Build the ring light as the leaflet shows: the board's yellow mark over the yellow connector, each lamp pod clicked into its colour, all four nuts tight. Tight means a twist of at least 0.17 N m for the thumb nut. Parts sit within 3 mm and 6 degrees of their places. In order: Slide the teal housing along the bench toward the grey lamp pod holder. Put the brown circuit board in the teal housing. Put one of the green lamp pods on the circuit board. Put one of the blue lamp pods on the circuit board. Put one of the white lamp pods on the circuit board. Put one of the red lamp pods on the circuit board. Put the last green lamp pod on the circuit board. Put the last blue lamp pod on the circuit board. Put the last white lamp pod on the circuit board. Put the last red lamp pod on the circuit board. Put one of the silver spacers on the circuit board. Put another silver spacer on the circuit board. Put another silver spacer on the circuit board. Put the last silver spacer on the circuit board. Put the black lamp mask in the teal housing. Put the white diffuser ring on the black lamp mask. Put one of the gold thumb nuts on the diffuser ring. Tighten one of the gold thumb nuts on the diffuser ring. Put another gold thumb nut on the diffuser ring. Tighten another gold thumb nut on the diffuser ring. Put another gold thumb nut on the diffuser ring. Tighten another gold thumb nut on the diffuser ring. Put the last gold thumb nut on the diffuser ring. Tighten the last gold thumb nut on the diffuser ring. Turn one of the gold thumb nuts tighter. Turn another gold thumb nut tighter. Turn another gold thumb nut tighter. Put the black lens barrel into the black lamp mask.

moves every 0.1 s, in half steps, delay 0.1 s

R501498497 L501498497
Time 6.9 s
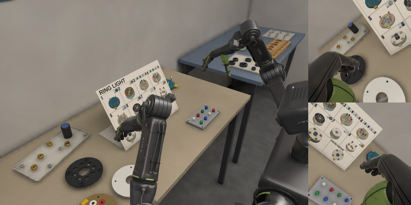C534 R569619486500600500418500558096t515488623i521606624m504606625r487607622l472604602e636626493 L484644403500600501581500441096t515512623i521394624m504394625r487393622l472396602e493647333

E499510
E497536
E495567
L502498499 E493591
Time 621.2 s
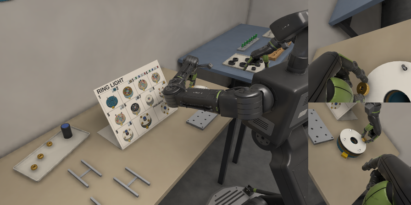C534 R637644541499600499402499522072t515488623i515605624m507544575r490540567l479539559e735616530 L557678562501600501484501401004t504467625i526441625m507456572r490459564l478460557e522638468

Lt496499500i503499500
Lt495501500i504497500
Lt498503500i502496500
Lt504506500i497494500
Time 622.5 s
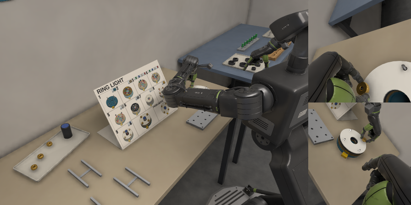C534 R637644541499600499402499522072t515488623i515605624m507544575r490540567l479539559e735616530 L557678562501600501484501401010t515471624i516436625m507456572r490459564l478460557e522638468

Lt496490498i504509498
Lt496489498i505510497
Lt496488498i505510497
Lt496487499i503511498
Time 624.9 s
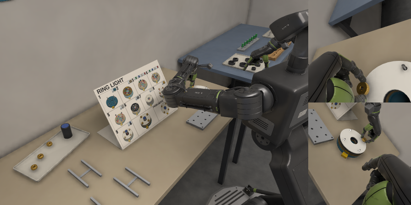C534 R637644541499600499402499522072t515488623i515605624m507544575r490540567l479539559e735616530 L557678562501600501484501401007t508469625i523438625m507456572r490459564l478460557e522638468

Lt499487499i501511498
Lt496496500i503502501
Lt496499499i504499500
Lt495501500i504497500
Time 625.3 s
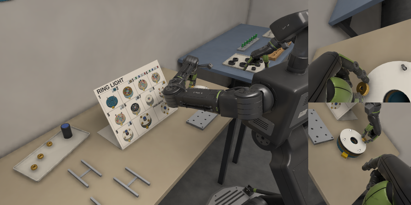C534 R637644541499600499402499522072t515488623i515605624m507544575r490540567l479539559e735616530 L557678562501600501484501401002t501466625i528442626m507456572r490459564l478460557e522638468

Lt499503500i501495500
Lt505506500i495493500
Lt512508500i489492500
Lt514507500i486494500
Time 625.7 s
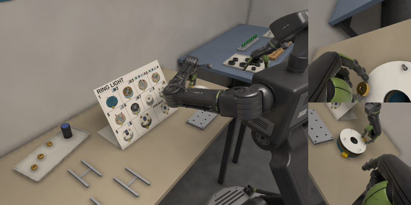C534 R637644541499600499402499522072t515488623i515605624m507544575r490540567l479539559e735616530 L557678562501600501484501401009t502470625i527435626m507456572r490459564l478460557e522638468

Lt511502499i491499499
Lt506495499i496505499
Lt502490498i499510498
Lt501489498i500511498
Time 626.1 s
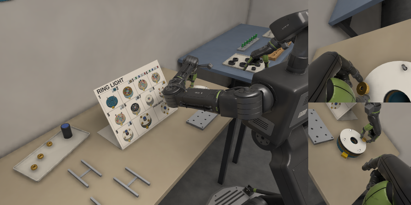C534 R637644541499600499402499522072t515488623i515605624m507544575r490540567l479539559e735616530 L557678562501600501484501401012t515472624i516434625m507456572r490459564l478460557e522638468

Lt498491498i501509498
Li503509498
Lt497491498i504509498
Lt496490498i504509498
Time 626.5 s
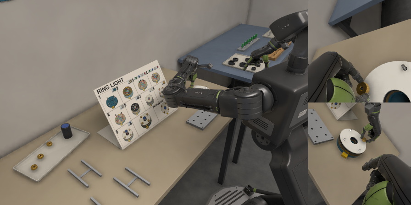C534 R637644541499600499402499522072t515488623i515605624m507544575r490540567l479539559e735616530 L557678562501600501484501401009t514470624i517436625m507456572r490459564l478460557e522638468

Lt496489498i505510498
Lt496488499i504510498
Lt497487499i503511498
Lt499487499i502511498
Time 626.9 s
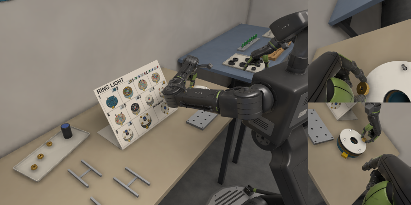C534 R637644541499600499402499522072t515488623i515605624m507544575r490540567l479539559e735616530 L557678562501600501484501401006t506469625i524439625m507456572r490459564l478460557e522638468

hold
Lt496498499i503500500
Lt495501499i504497500
Lt497502500i503495500
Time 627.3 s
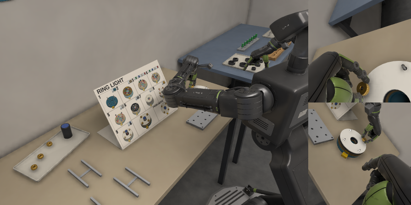C534 R637644541499600499402499522072t515488623i515605624m507544575r490540567l479539559e735616530 L557678562501600501484501401003t501466625i528442626m507456572r490459564l478460557e522638468

Lt502505500i498493500
Lt509507500i491492500
Lt514507500i487494500
Lt512504500i488498500
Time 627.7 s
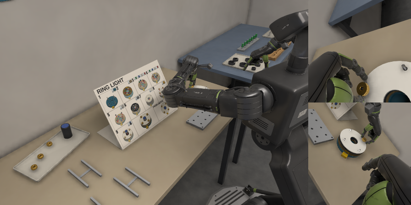C534 R637644541499600499402499522072t515488623i515605624m507544575r490540567l479539559e735616530 L557678562501600501484501401012t505472625i524433626m507456572r490459564l478460557e522638468

Lt508498499i494503499
Lt503492499i498508499
Lt502489498i501511498
Lt499491498i501510498
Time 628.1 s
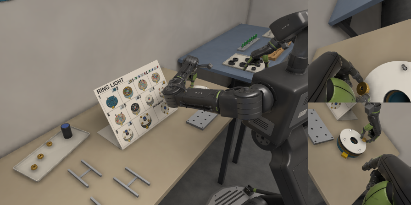C534 R637644541499600499402499522072t515488623i515605624m507544575r490540567l479539559e735616530 L557678562501600501484501401010t515471624i516435625m507456572r490459564l478460557e522638468

Lt498491498i502509498
Lt497491498i503509498
Lt496490498i504509498
Lt496489498i504510497
Lt496488498i504510497
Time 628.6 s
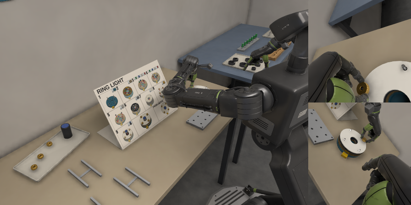C534 R637644541499600499402499522072t515488623i515605624m507544575r490540567l479539559e735616530 L557678562501600501484501401009t512470625i518437626m507456572r490459564l478460557e522638468

Lt497488498i504511497
Lt498487499i503511498
hold
Lt497497500i503501500
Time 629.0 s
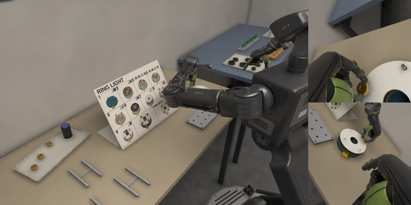C534 R637644541499600499402499522072t515488623i515605624m507544575r490540567l479539559e735616530 L557678562501600501484501401004t504467625i526440625m507456572r490459564l478460557e522638468

Lt496500499i504498500
Lt496501499i504497500
Lt500504500i500495500
Lt506507500i493493500
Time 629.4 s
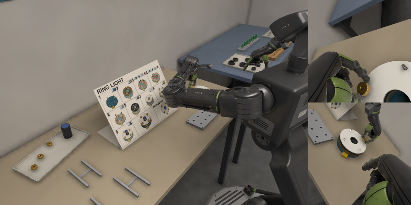C534 R637644541499600499402499522072t515488623i515605624m507544575r490540567l479539559e735616530 L557678562501600501484501401003t499466624i530440625m507456572r490459564l478460557e522638468

Lt513508500i488493500
Lt514506500i487495500
Lt510501500i492500500
Lt504494499i496506499
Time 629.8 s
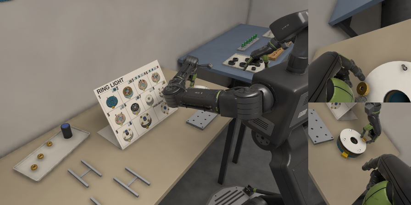C534 R637644541499600499402499522072t515488623i515605624m507544575r490540567l479539559e735616530 L557678562501600501484501401015t511474625i519432626m507456572r490459564l478460557e522638468

Lt502489498i500511498
Lt499489498i501511498
L499498497t498491498
Lt497491498i502509498
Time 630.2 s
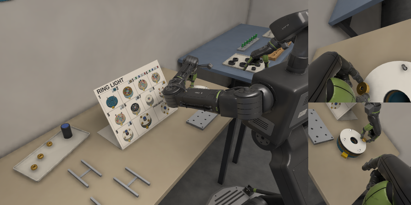C534 R637644541499600499402499522072t515488623i515605624m507544575r490540567l479539559e735616530 L557678562501600501484501401010t515471624i515436625m507456572r490459564l478460557e522638468

Lt497491498i504509498
Lt496490498i505510497
Lt496489498i505510497
Lt496488498i504511497
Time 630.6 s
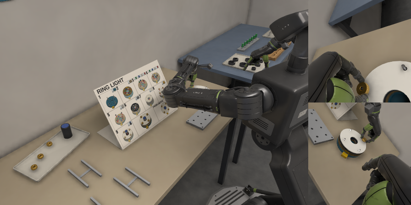C534 R637644541499600499402499522072t515488623i515605624m507544575r490540567l479539559e735616530 L557678562501600501484501401009t511470624i519437626m507456572r490459564l478460557e522638468

Lt497487499i503511498
Lt499487499i502511498
Lt496496500i503502500
Lt496499500i503499500
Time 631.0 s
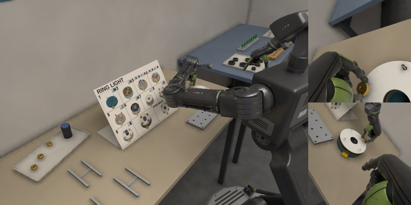C534 R637644541499600499402499522072t515488623i515605624m507544575r490540567l479539559e735616530 L557678562501600501484501401003t503467625i526441626m507456572r490459564l478460557e522638468

Lt496501500i504497500
Lt498503500i502496500
Lt504506500i496494500
Lt511508500i490493500
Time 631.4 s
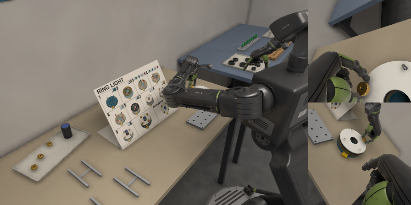C534 R637644541499600499402499522072t515488623i515605624m507544575r490540567l479539559e735616530 L557678562501600501484501401005t499467625i531439625m507456572r490459564l478460557e522638468

L499498497t515507499i487494500
Lt512503499i490498500
Lt506497499i494504499
Lt502491499i498509499
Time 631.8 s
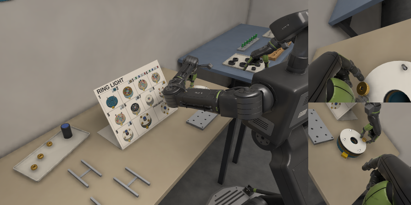C534 R637644541499600499402499522072t515488623i515605624m507544575r490540567l479539559e735616530 L557678562501600501484501401015t513474625i517432626m507456572r490459564l478460557e522638468

Lt501489498i501511498
Lt499490498i502510498
Lt498491498
Lt497491498i503509498
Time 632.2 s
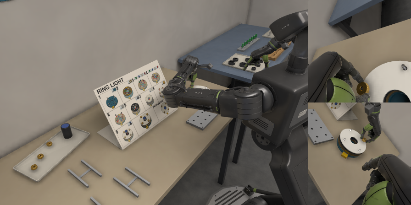C534 R637644541499600499402499522072t515488623i515605624m507544575r490540567l479539559e735616530 L557678562501600501484501401010t515471624i516436625m507456572r490459564l478460557e522638468

Lt496490498i504509497
Lt495489498i505510497
Lt496488498i505511497
Lt497487499
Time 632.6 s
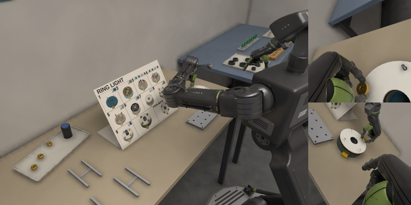C534 R637644541499600499402499522072t515488623i515605624m507544575r490540567l479539559e735616530 L557678562501600501484501401008t509470625i522438625m507456572r490459564l478460557e522638468

Lt499487499i502511498
Lt500488499
Lt496498499i503501500
Lt495501499i504498500
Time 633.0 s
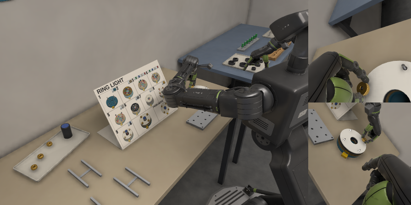C534 R637644541499600499402499522072t515488623i515605624m507544575r490540567l479539559e735616530 L557678562501600501484501401002t502466625i527442625m507456572r490459564l478460557e522638468

Lt496502500i503496500
Lt501505500i499494500
Lt508507500i492493500
Lt514507500i487493500
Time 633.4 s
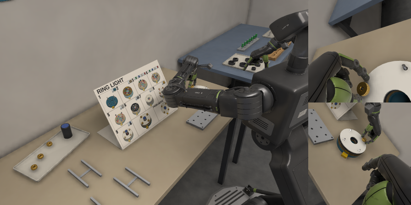C534 R637644541499600499402499522072t515488623i515605624m507544575r490540567l479539559e735616530 L557678562501600501484501401007t500469625i529437625m507456572r490459564l478460557e522638468

Lt514506500i488496500
Lt509500499i493501499
Lt504493499i498507499
Lt501489498i500511498
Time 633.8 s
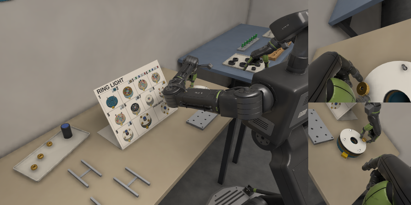C534 R637644541499600499402499522072t515488623i515605624m507544575r490540567l479539559e735616530 L557678562501600501484501401014t515474624i516433625m507456572r490459564l478460557e522638468

Lt499490498i501510498
L499498497t498491498
Lt497491498i503509498
Lt497490498i504509498
Lt496489498i505510498
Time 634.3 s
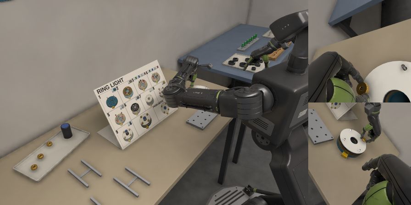C534 R637644541499600499402499522072t515488623i515605624m507544575r490540567l479539559e735616530 L557678562501600501484501401010t514471624i516436625m507456572r490459564l478460557e522638468

Lt495488498i504510498
Lt496487499i503511498
Lt497487499i502511498
Lt499487498i501511497
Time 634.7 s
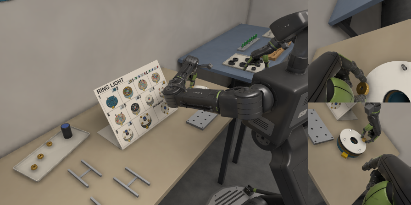C534 R637644541499600499402499522072t515488623i515605624m507544575r490540567l479539559e735616530 L557678562501600501484501401007t507469625i523439626m507456572r490459564l478460557e522638468

Lt496496499i503502499
Lt496500500i504499500
Lt495501500i504497500
Lt499503499i501496500
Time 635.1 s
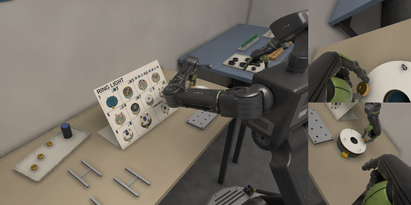C534 R637644541499600499402499522072t515488623i515605624m507544575r490540567l479539559e735616530 L557678562501600501484501401003t501466625i529441625m507456572r490459564l478460557e522638468

Lt505506500i495493500
Lt512508500i489492500
Lt515507500i487494500
Lt511502500i491499500
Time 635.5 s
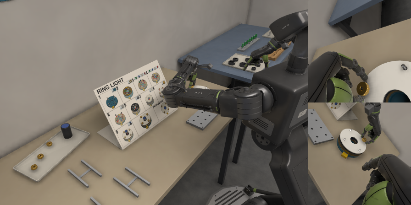C534 R637644541499600499402499522072t515488623i515605624m507544575r490540567l479539559e735616530 L557678562501600501484501401012t504472625i525434625m507456572r490459564l478460557e522638468

Lt506495499i496505499
Lt502490498i499510498
Lt501489498i500511498
Lt498491498i501509498
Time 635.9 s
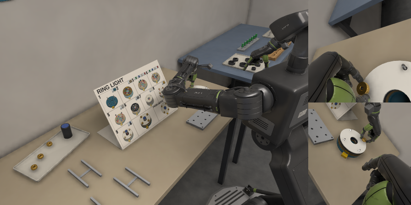C534 R637644541499600499402499522072t515488623i515605624m507544575r490540567l479539559e735616530 L557678562501600501484501401011t515471624i516435625m507456572r490459564l478460557e522638468

Li502509498
Lt497490498i504509498
Lt496490498i504509498
Lt496489498i505510498
Lt496488498i504511498
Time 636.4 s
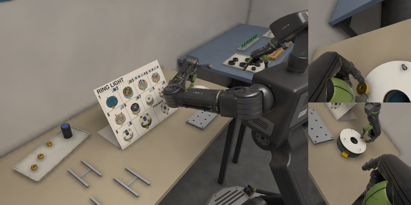C534 R637644541499600499402499522072t515488623i515605624m507544575r490540567l479539559e735616530 L557678562501600501484501401009t512471625i519437625m507456572r490459564l478460557e522638468

Lt497487498i504511497
Lt498487498i502511497
hold
Lt496498500i503499500
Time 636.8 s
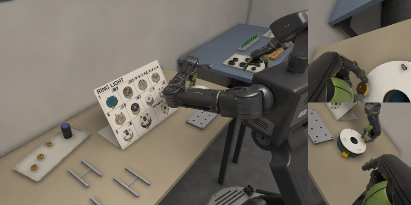C534 R637644541499600499402499522072t515488623i515605624m507544575r490540567l479539559e735616530 L557678562501600501484501401004t504467625i527441625m507456572r490459564l478460557e522638468

Lt494501500i504497501
Lt496502500i503496501
Lt502505500i498494500
Lt510507500i491492500
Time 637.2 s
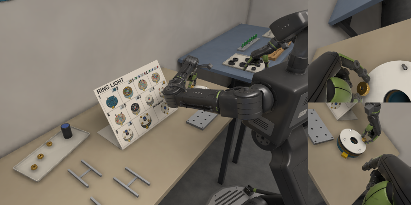C534 R637644541499600499402499522072t515488623i515605624m507544575r490540567l479539559e735616530 L557678562501600501484501401005t498467625i531440626m507456572r490459564l478460557e522638468

Lt514507500i486493500
Lt512504500i488497500
Lt507498499i493503499
Lt503492498i498509498
